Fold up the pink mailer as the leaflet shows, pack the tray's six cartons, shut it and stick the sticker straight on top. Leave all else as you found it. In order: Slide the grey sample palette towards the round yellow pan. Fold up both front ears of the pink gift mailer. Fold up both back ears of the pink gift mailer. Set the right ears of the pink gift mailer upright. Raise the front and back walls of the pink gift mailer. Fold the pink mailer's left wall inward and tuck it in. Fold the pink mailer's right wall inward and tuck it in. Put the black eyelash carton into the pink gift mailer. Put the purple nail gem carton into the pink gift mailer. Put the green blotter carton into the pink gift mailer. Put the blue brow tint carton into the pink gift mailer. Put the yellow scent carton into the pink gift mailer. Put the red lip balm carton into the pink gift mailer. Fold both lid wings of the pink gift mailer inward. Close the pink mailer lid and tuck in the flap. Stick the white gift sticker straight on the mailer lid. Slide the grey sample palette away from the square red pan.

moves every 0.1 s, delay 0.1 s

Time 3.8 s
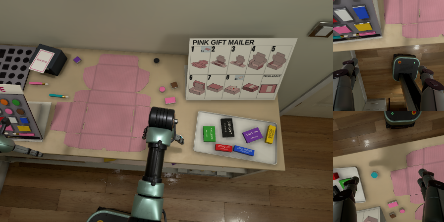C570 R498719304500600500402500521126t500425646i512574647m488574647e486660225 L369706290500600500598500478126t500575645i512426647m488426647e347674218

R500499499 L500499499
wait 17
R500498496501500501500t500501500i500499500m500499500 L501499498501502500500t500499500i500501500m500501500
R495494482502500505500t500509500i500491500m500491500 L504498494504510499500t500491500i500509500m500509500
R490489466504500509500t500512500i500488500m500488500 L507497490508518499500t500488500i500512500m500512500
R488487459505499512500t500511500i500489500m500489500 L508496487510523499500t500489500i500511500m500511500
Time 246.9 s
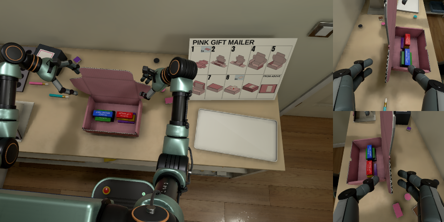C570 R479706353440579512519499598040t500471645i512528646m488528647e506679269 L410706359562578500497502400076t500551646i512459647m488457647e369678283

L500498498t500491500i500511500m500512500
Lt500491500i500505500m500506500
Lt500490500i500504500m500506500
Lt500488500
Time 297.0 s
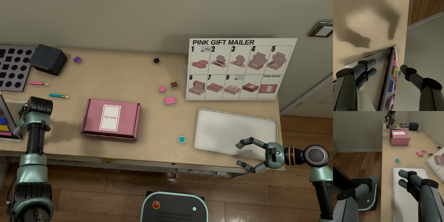C570 R571713287416553512511494599044t500469645i512530646m488530647e617674201 L349730319432573493469463413052t500535645i512466647m488465647e408669248

L482504501
L482501500
L482501501
L488501501
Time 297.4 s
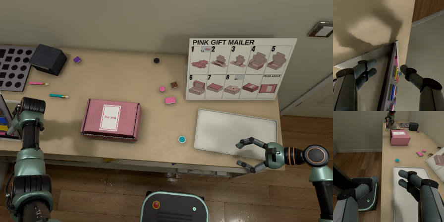C570 R571713287416553512511494599044t500469645i512530646m488530647e617674200 L341732320432573493469463413052t500535645i512466647m488465647e408667253

L496500500
hold
hold
hold
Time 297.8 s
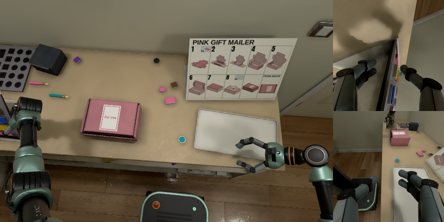C570 R571713287416553512511494599044t500469645i512530646m488530647e617674200 L339733320432573493469463413052t500535645i512466647m488465647e408665255

hold
hold
L500498498
hold
hold
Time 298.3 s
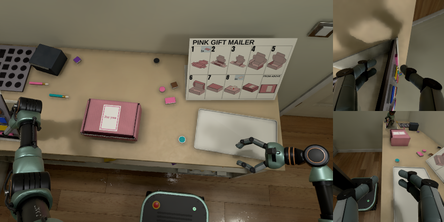C570 R571713287416553512511494599044t500469645i512530646m488530647e617674200 L339732320432573493469463413052t500535645i512466647m488465647e407665255

hold
Lt500495500i500505500m500505500
hold
Lt500495500i500505500m500505500
Lt500495500i500505500m500505500
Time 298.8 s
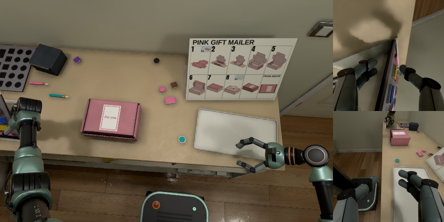C570 R571713287416553512511494599044t500469645i512530646m488530647e617674200 L339732320432573493469463413046t500531645i512469647m488468647e407665254

Lt500495500i500505500m500505500
Lt500495500i500505500m500505500
Lt500495500i500505500m500505500
Lt500495500i500505500m500505500
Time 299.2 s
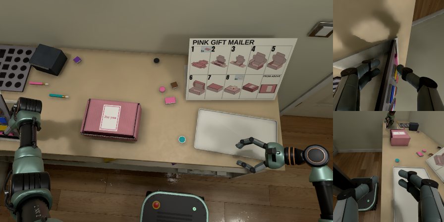C570 R571713287416553512511494599044t500469645i512530646m488530647e617674200 L339732320432573493469463413035t500526645i512474647m488474647e407665254

Lt500495500i500505500m500505500
Lt500501500i500505500m500505500
Lt500501500i500505500m500505500
Li500505500m500505500
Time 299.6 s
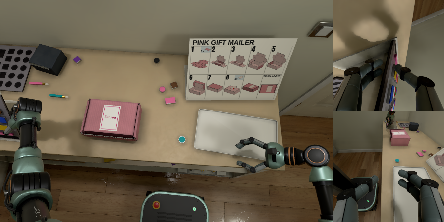C570 R571713287416553512511494599044t500469645i512530646m488530647e617674201 L339732320432573493469463413026t500523646i512480647m488480647e407665254

Li500505500m500505500
Li500505500m500505500
Li500505500m500506500
Li500505500m500506500
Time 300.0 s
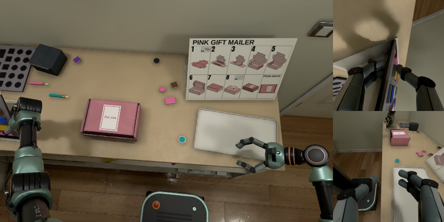C570 R571713287416553512511494599044t500469645i512530646m488530647e617674201 L339732320432573493469463413022t500524646i512485647m488485647e407665254

Li500505500m500506500
Li500501500m500506500
L500499499t500495499i500503499m500503499
Lt500490497i500506497m500505497
Lt500485495i500510496m500509495
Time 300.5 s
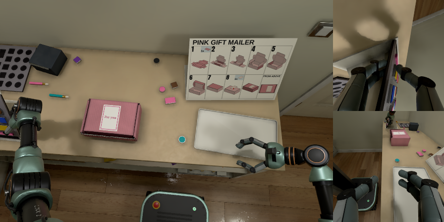C570 R571713287416553512511494599044t500469645i512530646m488530647e617674200 L339732320432573493469463413016t500523646i512490647m488490647e407665255

Li500510496
Li500510496m500510496
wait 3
L504498499500500500500
L516498499500499500500
L529497499500498500500
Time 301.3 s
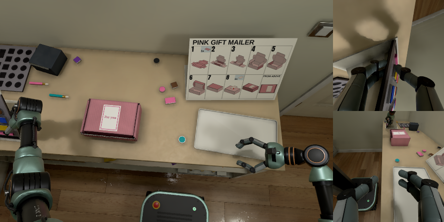C570 R570713287416553512511494599044t500469645i512530646m488530647e617674200 L340732320432573493469463413015t500522645i512490647m488491647e407666254

L535496498500497500500
L534496498500497500500
L532496499500497500500
L527496500500498500500
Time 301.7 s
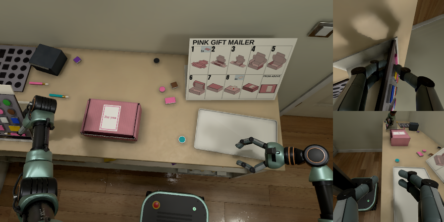C570 R570713287416553512511494599044t500469645i512530646m488530647e617674200 L354732320433574490472463411015t500522645i512489647m488490647e411670251

L517496500
hold
hold
L501498499i500511495m500511495
hold
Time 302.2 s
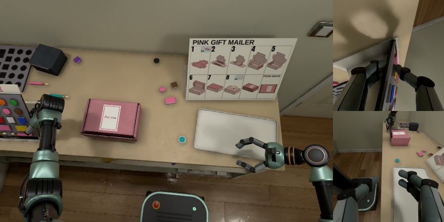C570 R570713287416553512511494599044t500469645i512530646m488530647e617674200 L360732320433574489474463411015t500522645i512489647m488490647e414672250

L501498499
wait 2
Lt500494498i500506498m500506498
Lt500501500i500501500m500501500
Lt500502500i500499500m500498500
Lt500503500i500497500m500497500
Lt500503500i500496499m500496499
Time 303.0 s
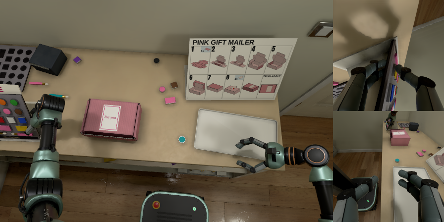C570 R571713287416553512511494599044t500469645i512530646m488530647e617674200 L360732320433574489474463411019t500524645i512487648m488488648e414672251

Lt500507500i500488499m500488499
Lt500515500i500480499m500480499
Lt500512500m500481500
Lt500506500m500488500
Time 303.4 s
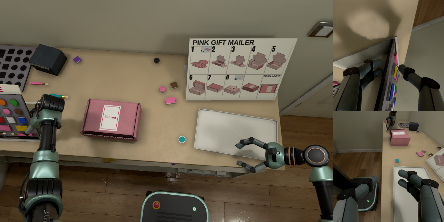C570 R571713287416553512511494599044t500469645i512530646m488530647e617674200 L360732320433573489474463411043t500534646i512474647m488474647e414672251

Lt500499500
hold
hold
L508496498
L522492497
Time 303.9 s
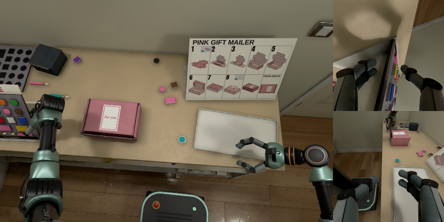C570 R571713287416553512511494599044t500469645i512530646m488530647e617674201 L360732320433574489474463411052t500535646i512466646m488467647e414672251

L533485496
L539477494
L541471490
L540467485
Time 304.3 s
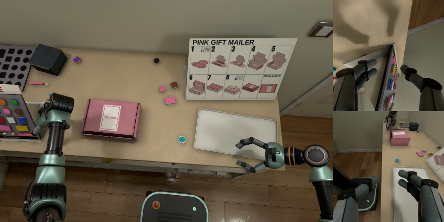C570 R571713287416553512511494599044t500469645i512530646m488530647e617674200 L372726318433574490473463411052t500535646i512466646m488467647e417676246

L539467482
L538467479
L529476482
L514488490
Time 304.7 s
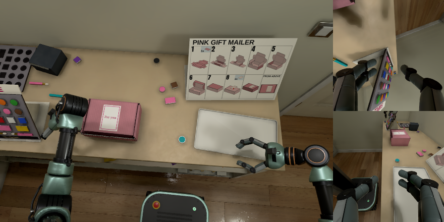C570 R571713287416553512511494599044t500469645i512530646m488530647e617674201 L389712311433574490473463411052t500535646i512466646m488466647e420679240

L503497498499499500500
hold
hold
hold
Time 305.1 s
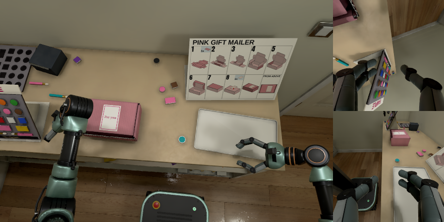C570 R571713287416553512511494599044t500469645i512530646m488530647e617675201 L393709309433574489474463411052t500535646i512466646m488466647e422680239

hold
hold
hold
hold
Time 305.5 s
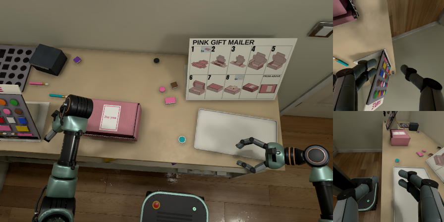C570 R571713287416553512511494599044t500469645i512530646m488530647e617674201 L393709309433574489474462411052t500535646i512466646m488466647e422680239

hold
hold
hold
hold
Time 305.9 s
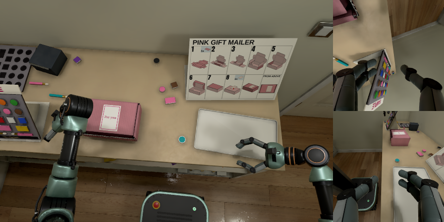C570 R571713287416553512511494599044t500469645i512530646m488530647e617674201 L393709309433574489474462411052t500535646i512466646m488466647e422680239

hold
hold
hold
hold
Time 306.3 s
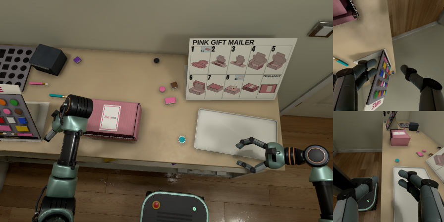C570 R571713287416553512511494599044t500469645i512530646m488530647e617674201 L393709309433574489474462411052t500535646i512466646m488466647e422680239

done
